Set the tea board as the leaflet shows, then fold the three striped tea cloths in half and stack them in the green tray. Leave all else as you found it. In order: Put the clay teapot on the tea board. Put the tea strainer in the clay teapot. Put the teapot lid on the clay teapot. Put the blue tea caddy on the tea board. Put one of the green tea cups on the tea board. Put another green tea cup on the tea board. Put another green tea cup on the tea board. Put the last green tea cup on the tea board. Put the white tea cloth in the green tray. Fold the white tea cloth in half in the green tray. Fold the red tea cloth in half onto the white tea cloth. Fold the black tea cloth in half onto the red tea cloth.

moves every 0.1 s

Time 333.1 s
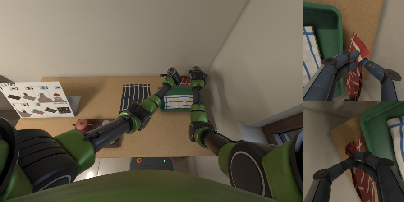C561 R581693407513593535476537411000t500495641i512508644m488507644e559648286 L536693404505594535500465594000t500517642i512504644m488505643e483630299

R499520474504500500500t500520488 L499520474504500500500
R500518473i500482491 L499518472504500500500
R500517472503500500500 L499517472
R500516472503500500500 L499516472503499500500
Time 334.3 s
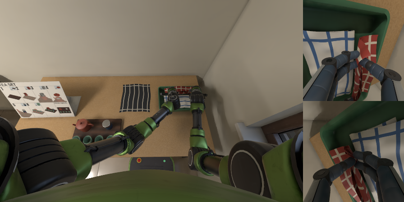C561 R581708380513589543476545414000t500495641i512508644m488507644e557657257 L537708377505590544501456590000t500517642i512504644m488505643e475647277

R500510475 L499510475
R500509478 L499509478
R500507481 L499507481i500518489
R500505484 L499506484
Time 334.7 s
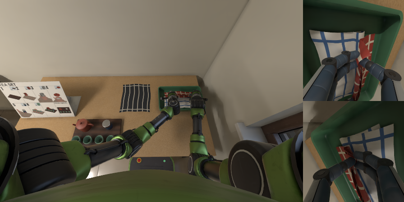C561 R582711373513589543476545414000t500496641i512508644m488507644e556658250 L537711370505590544500456590000t500517642i512504644m488505643e472649273

R499505488 L499504488
R499503492 L499503491
R499501495
hold
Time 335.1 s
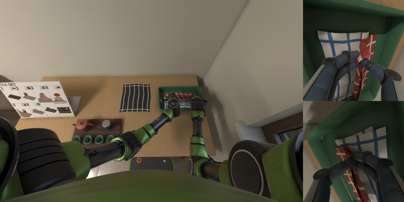C561 R582712371513589543476545414000t500496641i512508644m488507644e555658247 L537712368505590544500456590000t500517642i512504644m488505643e471650271

hold
L499500499
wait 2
R499500498t500518490i500484492m500484493 L499500498t500477490i500515491m500515491
R499501497t500508496i500493496m500493497 L499501497t500485495i500503497m500502497
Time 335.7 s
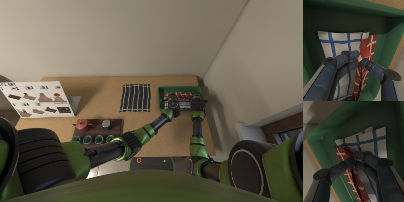C561 R582712371513589543476545414000t500495641i512508644m488507644e555658247 L537713367505590544500456590000t500517643i512504644m488505644e471650271

R500502496t500491503i500506501m500506501 L499501496t500498501i500485502m500484502
R500501495t500485504i500511502m500512502 L499501495t500503503i500478503m500477503
R500500494498500500500t500483504i500512502m500513502 L499499495498500500500t500506503i500478502m500477503
R499498493496500500500t500491503i500507502m500507502 L500498495496500500500t500504502i500488501m500488501
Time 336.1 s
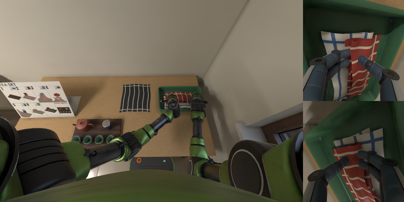C561 R582713369513590543476544414020t500481645i512518646m488518646e555658246 L537713366505590543500457590020t500519645i512483646m488482646e471651270

R499497491492500501500t500495501i500504501m500504501 L500497494492499501500t500503500i500494500m500494500
R499495489488500502500i500502500m500502500 L499495493488499501500t500503500m500498500
R499493486485501503500i500502500 L499493490485499501500
R500490484484501503500t500499500m500502500 L500490488484500501500i500499500
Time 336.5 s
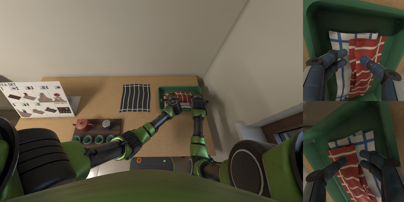C561 R582712366511595531475533409025t500478646i512521647m488521646e555658247 L537712364503595531500469595026t500522645i512479646m488479646e472650272

R499488482486502502500m500501500 L500488486486500501500m500499500
R500484482489503501500t500499500i500501500m500501500 L500484485489500500500t500501500i500499500
R499482482491504501500 L499482484490500500500m500499500
R499480483492504501500t500498500i500503500m500502500 L499480484491500500500t500502500i500498500m500498500
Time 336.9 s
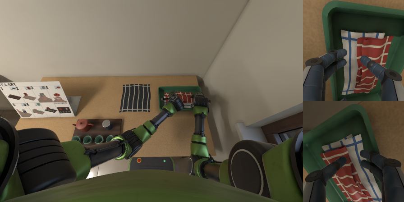C561 R582707360510598518471520406027t500477646i512522647m488522647e555658248 L537707359503598518500482598027t500523645i512478646m488478646e472650272

R499479485494503501500i500502500m500502500 L499479487493501500500t500502500i500498500m500498500
R499477488495502500500t500497500i500503500m500503500 L499478489495500500500t500503500i500497500m500497500
R499476491496502500500 L499476491497500500500
R499475492497502500500t500497500i500503500m500503500 L500475492497500500500t500503500i500497500m500497500
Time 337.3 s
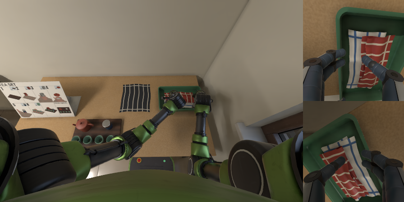C561 R582700356510599513468515406033t500474646i512525647m488524647e555658248 L537700355503599513500487599033t500526646i512476646m488476646e472650272

R499475493498502500500 L500476493
R499477494498502500500t500497500i500503500m500503500 L499477494497500500500t500503500i500497500m500497500
R499480495 L499480494
R499483496498501500500 L499483495498500500500
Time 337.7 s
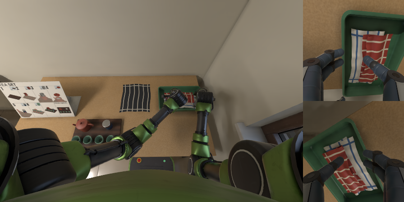C561 R582693354510599510467513407039t500471646i512527647m488527647e555658248 L537693354503599510500490600039t500529646i512473646m488473647e472650272

R499487496 L499487496
R499490497 L499491497
L499494498
hold
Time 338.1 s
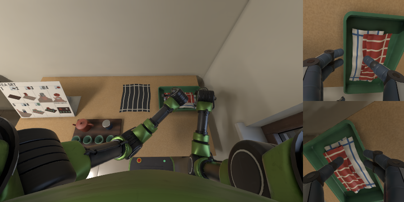C561 R582690354510599509466512407040t500471646i512528647m488528647e555658249 L537691353503600509500491600040t500529646i512472646m488472647e472650272

R500498499
hold
hold
R499499499
R497500500 L496499499t500501500i500499500m500499500
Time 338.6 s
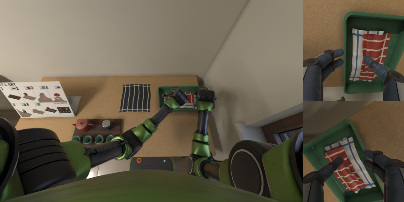C561 R582690354510599509466512407040t500471646i512528647m488528647e555658249 L537690353503600509500491600040t500529646i512472646m488472647e472650272

R495502502 L491499500
R492505506501499501500i500501500m500501500 L483498500499499500500t500502500i500498500m500498500
R488507509502498501500 L473497501i500498500m500498500
R484510513503497501500t500499500 L465496502499498501500t500503500i500496500m500496500
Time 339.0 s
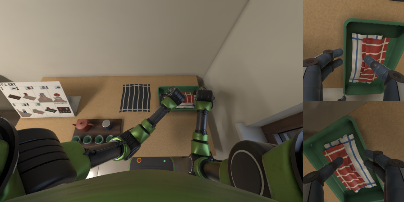C561 R579692356509599510467513406040t500471646i512528647m488528647e555658250 L531690353503600508499492600044t500531646i512470647m488470647e470651271

R481512516503497502500m500501500 L457496503499498501500i500497500m500497500
R479514517503497502500t500499500i500501500m500501500 L453496503498497502500t500504500i500496500m500496500
R479515518503497502500 L451496503
R479516518504496502500t500499500i500501500m500501500 L451496504498497502500t500504500i500496500m500496500
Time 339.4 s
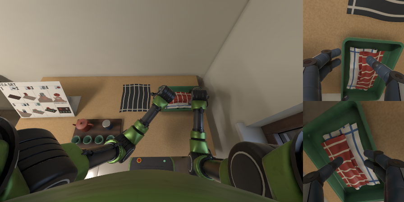C561 R573697362507599513470515406042t500470646i512529647m488529647e556658252 L517689354501600507497494600051t500535646i512467646m488467647e464653268

R479517518504496502500 L451496504
R479518517505496501500t500499500i500501500m500501500 L451496507498498501500t500503500i500497500m500497500
R479521516505496500500 L452498510497498501500
R480522515506495499500 L453498514497497501500t500502500i500498500m500498500
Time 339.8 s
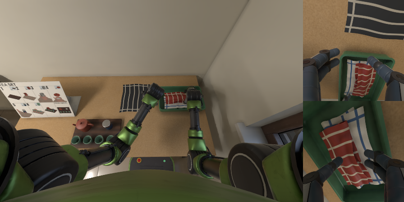C561 R567703367505598519474519405044t500469646i512530647m488530647e555657254 L501688357500600504494496600057t500538646i512464646m488464647e458655266

R481523515506495499500 L456499515497497500500
R483522513505496499500t500499500i500501500m500501500 L459499514497498500500t500502500i500498500m500498500
R486520511504497499500 L464500513
R490518508503498499500 L469499511498499500500
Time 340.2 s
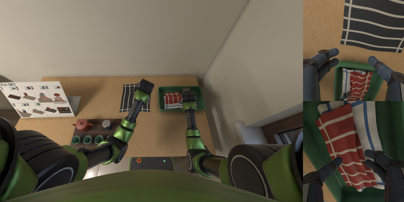C561 R561710372506597524479524405045t500468646i512531647m488531647e555657255 L488688361500600501492499600060t500539646i512462646m488462646e455655267

R494517505 L474499510
R496515502502499500500 L480499508
R498512501 L485500505
R499508500 L491500503
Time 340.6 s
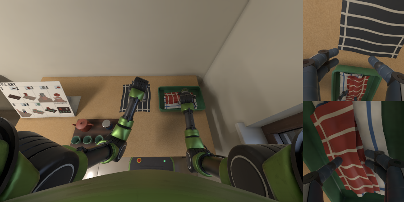C561 R560715373506597526480526406045t500468646i512531647m488531647e555657256 L482688364501600500491500600061t500540646i512462646m488462646e453655268

L495499501
R500501499
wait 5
L500500499
hold
hold
R500499500t500503499i500498499m500498499
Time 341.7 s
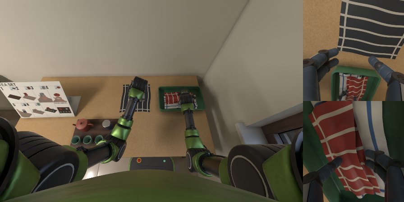C561 R560716373506596526480526406045t500468646i512531647m488531647e555657256 L481688364500600500491500600061t500540646i512462646m488462646e453655269

R500499501t500510498i500493499m500493499 L500499499
R500500502t500506500i500495500m500495500
R500500502t500504500i500496500
R500501502t500503501i500496501m500496501
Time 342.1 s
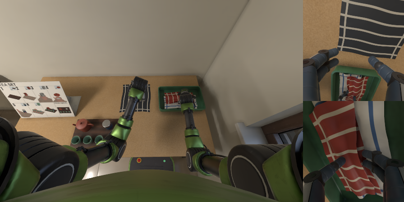C561 R560716374506596526480526406033t500475645i512525646m488526646e555657257 L481688364500600500491500600061t500540646i512462646m488462646e453655269

R499501502t500504500i500496500m500496500
R499501502t500504500i500495500m500495500
R499501502t500505500i500495500m500495500
R500501503t500505500i500495500m500495500
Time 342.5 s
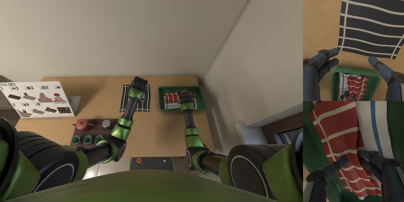C561 R560717375506597526480526406022t500481645i512520647m488520647e555657258 L481688364500600500491500600061t500540646i512462646m488462646e453655269

Rt500505500i500495500m500495500
R500500502t500505500i500495500m500495500
R500501501t500505500i500495500m500495500
Rt500505500i500495500m500495500
